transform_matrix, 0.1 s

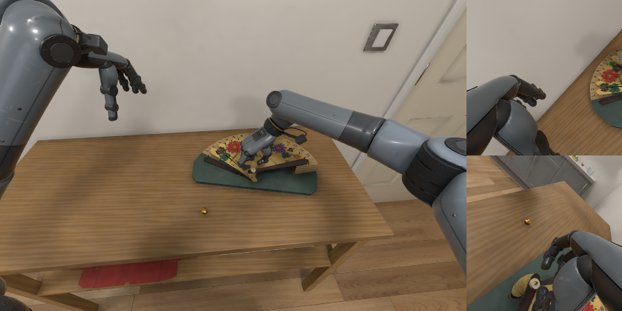R 591 12 84, 0 0 -100, -39 92 0, 13, tips 17 26 108, 26 67 109, 6 44 75, -13 40 67. L 515 319 345, 0 0 -100, -100 0 0, 96, tips 17 13 122, 29 -106 123, 6 -107 125, -18 -107 121. Base. Head 8 45. Camera 130 12 593, 70 10 -71, 14 -99 0
right matrix: -0.920 -0.392 -0.002 0.591 -0.392 0.920 0.001 0.012 0.001 0.002 -1.000 0.084; gripper: 0.013; thumb: 0.017 0.026 0.108; index: 0.026 0.067 0.109; middle: 0.006 0.044 0.075; ring: -0.013 0.040 0.067
left matrix: 0.000 -1.000 -0.001 0.515 -1.000 0.000 0.000 0.319 0.000 0.001 -1.000 0.345; gripper: 0.096; thumb: 0.017 0.013 0.122; index: 0.029 -0.106 0.123; middle: 0.006 -0.107 0.125; ring: -0.018 -0.107 0.121
base: 0.000 0.000 0.000
head: 0.145 0.791

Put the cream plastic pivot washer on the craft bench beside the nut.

right matrix: -0.920 -0.392 -0.003 0.590 -0.392 0.920 0.001 0.012 0.002 0.002 -1.000 0.074; ring: -0.013 0.040 0.066
